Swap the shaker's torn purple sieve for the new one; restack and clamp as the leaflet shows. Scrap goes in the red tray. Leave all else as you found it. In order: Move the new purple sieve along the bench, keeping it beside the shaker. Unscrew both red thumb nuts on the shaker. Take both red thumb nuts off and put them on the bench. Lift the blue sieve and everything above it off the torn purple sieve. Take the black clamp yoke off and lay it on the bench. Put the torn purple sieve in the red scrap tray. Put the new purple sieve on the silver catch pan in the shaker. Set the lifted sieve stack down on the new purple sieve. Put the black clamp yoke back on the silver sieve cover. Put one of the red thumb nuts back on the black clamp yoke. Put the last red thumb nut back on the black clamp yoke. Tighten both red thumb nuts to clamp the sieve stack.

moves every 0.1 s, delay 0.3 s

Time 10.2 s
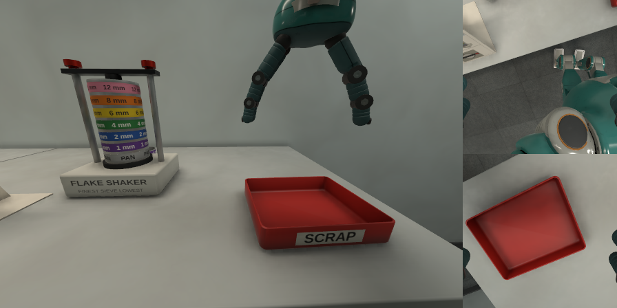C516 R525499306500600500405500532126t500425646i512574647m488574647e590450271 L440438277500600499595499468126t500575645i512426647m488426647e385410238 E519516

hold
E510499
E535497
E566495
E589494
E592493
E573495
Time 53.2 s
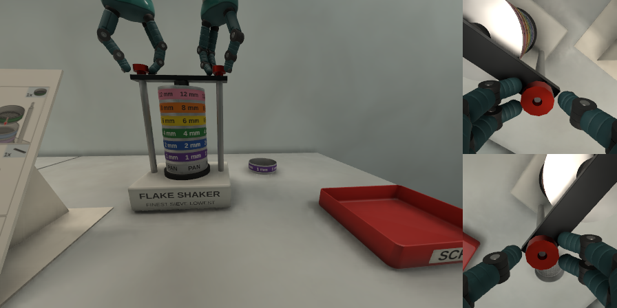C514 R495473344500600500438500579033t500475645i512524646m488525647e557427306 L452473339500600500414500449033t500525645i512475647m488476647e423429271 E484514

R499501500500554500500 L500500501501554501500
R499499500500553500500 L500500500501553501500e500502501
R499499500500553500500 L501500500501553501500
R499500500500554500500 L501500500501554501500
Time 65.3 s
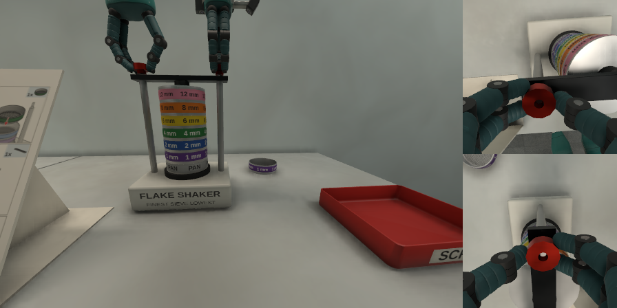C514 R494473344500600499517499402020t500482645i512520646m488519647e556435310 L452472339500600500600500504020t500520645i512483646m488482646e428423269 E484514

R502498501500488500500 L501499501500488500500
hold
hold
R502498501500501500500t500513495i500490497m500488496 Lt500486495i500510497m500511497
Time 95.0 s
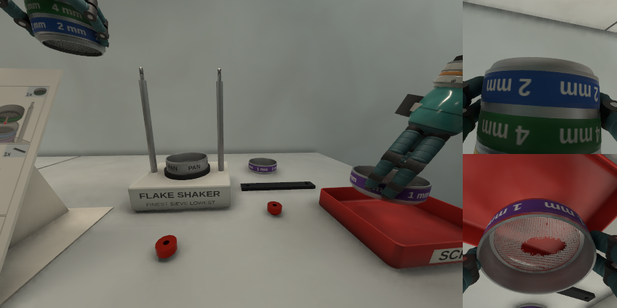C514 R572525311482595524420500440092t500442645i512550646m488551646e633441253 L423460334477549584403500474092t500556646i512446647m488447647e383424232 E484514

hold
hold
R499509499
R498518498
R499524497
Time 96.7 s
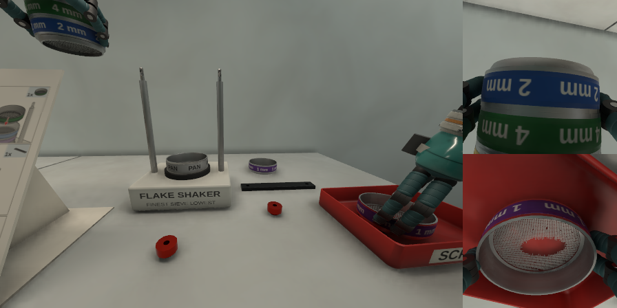C514 R576540310482595524421501438091t500442645i512550646m488551646e633442256 L423460334477550584404500474092t500556646i512446647m488447647e383424233 E484514

R501500500t500498500i500502500m500502500
R500489500t500497500i500503500m500503500
R499476501t500496500i500504500m500504500e504497485
R495465505501501501500t500492500i500512500m500511500
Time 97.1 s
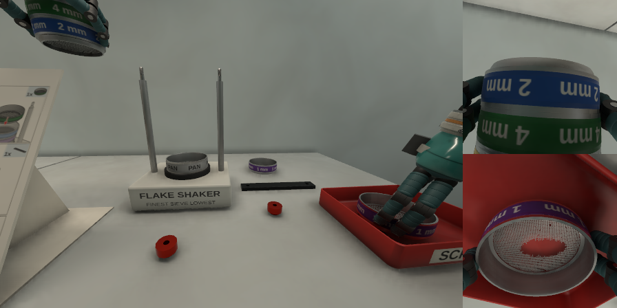C514 R576540310482596523421500439096t500439645i512552646m488553646e633442256 L423460334477550584403500474092t500556646i512446647m488447647e383424233 E484514

R489461511502503502500t500496500
R479473523504507502500t500499500i500507500
R469488535506510503500m500502500
R465498540506512503500t500501500
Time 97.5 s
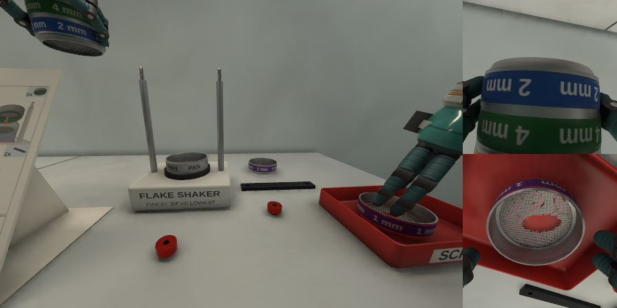C514 R574529312482595525420500440109t500433645i512560646m488560646e634442252 L423460334477549584404500474092t500556646i512446647m488447647e383424233 E484514

R465499540507512503500
R464498539508512503500
R464498539508512503500
R464498539507512503500e472513544
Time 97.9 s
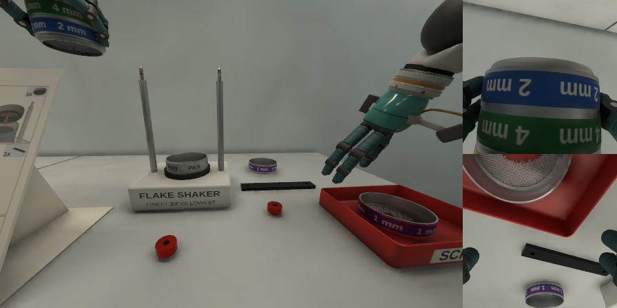C514 R559524329483592536411502454112t500434645i512564646m488564646e629446270 L423460334477550584404500474092t500556646i512446647m488447647e383424232 E484514

R464499540507511504500e469511541
R466501541507510503500
R470506541506510503500
R477513542504507502500
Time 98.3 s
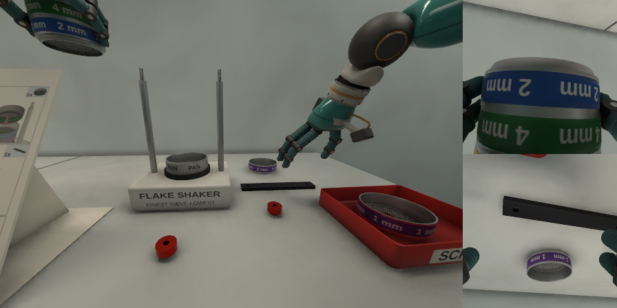C514 R544523347486586549404501471112t500434645i512564646m488564646e617452289 L423460334477549584404500474092t500556646i512446647m488447647e383424232 E484514

R486520539503503501500
R493518529
R497513519
R500506509
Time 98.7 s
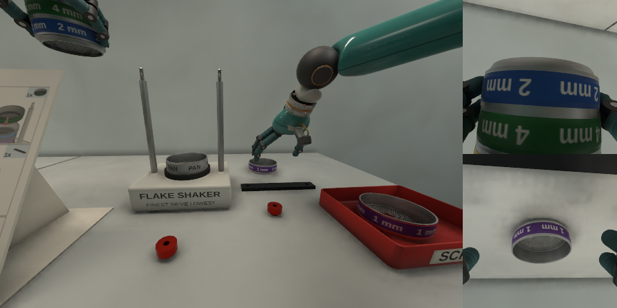C514 R533528365489583555402500481112t500434645i512564646m488564646e604460301 L423460334477550584404500474092t500556646i512446647m488447647e383424232 E484514

hold
hold
hold
hold
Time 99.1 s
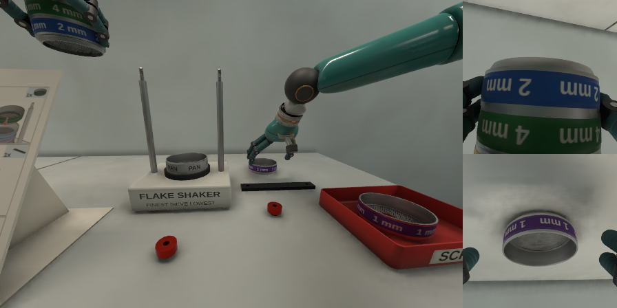C514 R532532370489582556402500481112t500434645i512564646m488564646e601462303 L423460334477550584404500474092t500556646i512446647m488447647e383424232 E484514

R499504507
R497509514e490503506
R497512516
R496511516500500500500
R497512515
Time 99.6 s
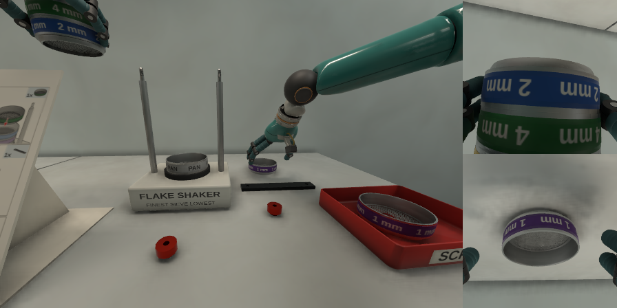C514 R532533372489582556402500481112t500434645i512564646m488564646e601463304 L423460334477550584404500474092t500556646i512446647m488447647e383424233 E484514

R497512514
R498511512
R499509510
R499504505
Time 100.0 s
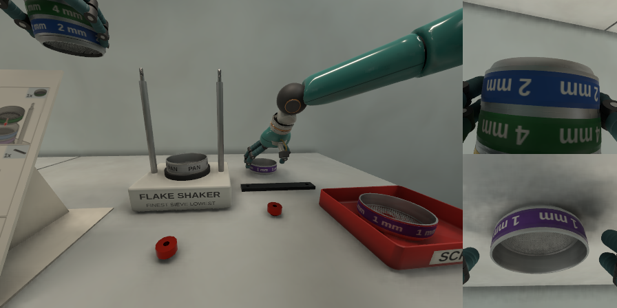C514 R530539379489583555402500481112t500434645i512564646m488564646e595467307 L423460334477550584404500474092t500556646i512446647m488447647e383424232 E484514

hold
R500499500
hold
Rt500505500i500495500m500495500
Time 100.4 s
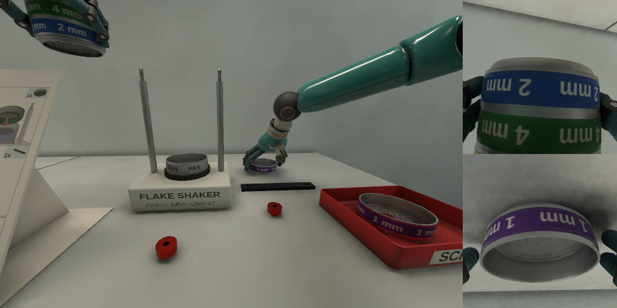C514 R530542382489583555402500481112t500434645i512564646m488564646e593468308 L423460334477550584404500474092t500556646i512446647m488447647e383424232 E484514

Rt500506500i500494500m500494500
Ri500494500m500494500
Rt500503500i500494500m500494500
Ri500494500m500494500
Rt500502500i500494500m500494500
Rt500503500i500494500m500500501
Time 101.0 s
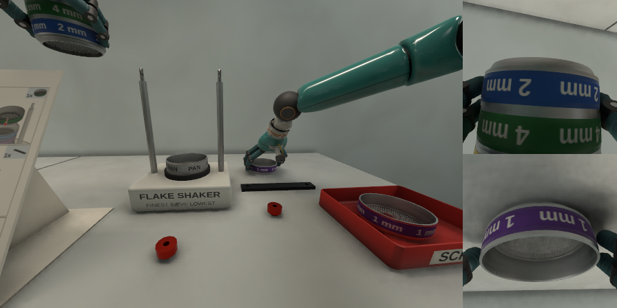C514 R530542382489583555402500481101t500440645i512558646m488558646e593468308 L423460334477550584404500474092t500556646i512446647m488447647e383424232 E484514

Rt500500501i500499500m500499500
Rt500509502i500493501m500492501
Rt500518501i500486500m500484500
R500498500t500526500i500481500m500480500
R500488500i500481500
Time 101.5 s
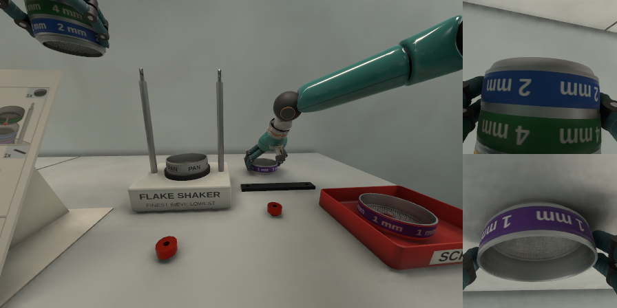C514 R530542382489583555402500481096t500440645i512553646m488554647e593468308 L423460334477550584404500474092t500556646i512446647m488447647e383424232 E484514

R500476499t500526499i500479499m500479499
R500468497
R498467493
R494470481
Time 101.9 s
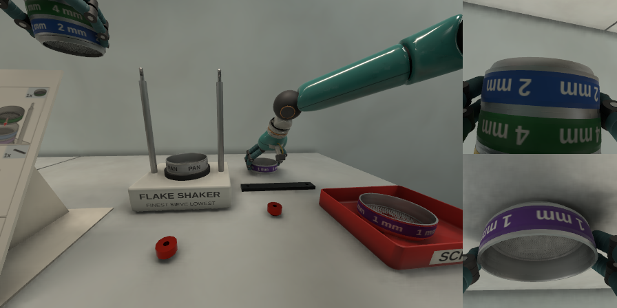C514 R530538382489582555402500481092t500443646i512552646m488553647e593466307 L423460334477550584404500474092t500556646i512446647m488447647e383424232 E484514

R490477467500501500500e508485495
R486484456500502500500e505486496
R484489450500502500500
R484490448500502500500
